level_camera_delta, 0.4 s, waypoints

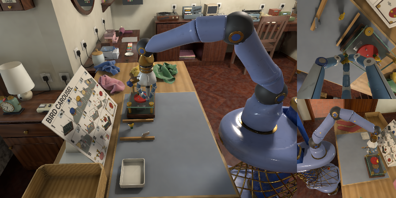R -20 503 717, -1 100 6, -12 -6 99, 13, tips 0 -15 146, 12 7 146, -13 7 146. Base. Camera 648, -2 58 81, 100 3 0

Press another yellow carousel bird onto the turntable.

R457506545500564506487t500506497i490496495m510495495 B500500500
